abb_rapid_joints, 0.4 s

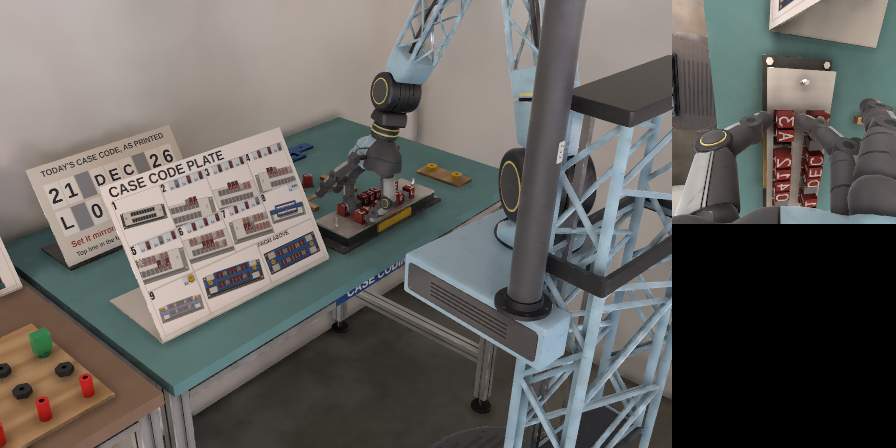R joints 31 17 33 142 12 18 -19, 483 55 66, 11 22 -97, 98 11 14, 31, tips 0 -28 176, 30 105 171, 0 26 178, -30 108 170. Torso joints 446. Base. Camera -608 1047 830, 67 -56 -48, -64 -77 0
MoveAbsJ [30.8,16.8,32.6,141.8,12.3,17.8,-18.6], vmax, fine, tool0;
g_MoveTo 31.2;
Set_thumb [0.0,-28.4,175.9];
Set_index [30.3,104.7,171.3];
Set_middle [0.0,26.1,178.4];
Set_ring [-30.3,107.8,170.0];
Set_torso [446.4];
Set_base [0.0,0.0,0.0];

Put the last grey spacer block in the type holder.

MoveAbsJ [26.8,13.9,29.8,136.3,10.8,24.7,-10.7], vmax, fine, tool0;
g_MoveTo 40.2;
Set_thumb [0.0,-32.4,175.9];
Set_index [30.3,123.2,158.0];
Set_middle [0.0,30.9,178.4];
Set_ring [-30.3,122.9,157.9];
Set_base [0.1,-0.1,0.0];
